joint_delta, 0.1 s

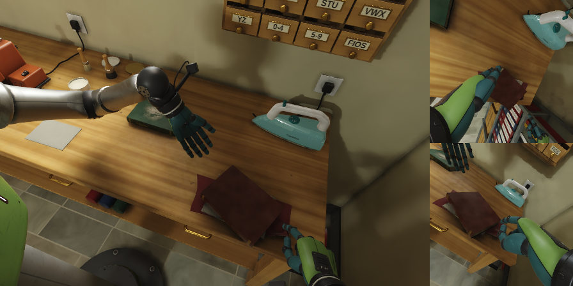R joints 62 37 -54 71 92 -66 -33, 648 -176 115, -6 16 -99, 55 83 10, 0, tips 33 78 95, 32 114 120, 5 40 64, -10 38 59, -22 37 54. L joints 37 35 -26 118 55 -88 156, 556 120 202, 49 -82 -29, -13 -40 91, 29, tips 56 -104 74, 27 -144 97, 4 -151 104, -18 -144 98, -40 -123 85. Camera 416 -225 696, 23 57 -79, 95 -31 6

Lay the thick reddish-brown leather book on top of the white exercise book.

R505529507545489499555501t500500500i497495501m500500501r500500500l501501500 L507529533509561484468501t500500500i500499498m500498497r500500500
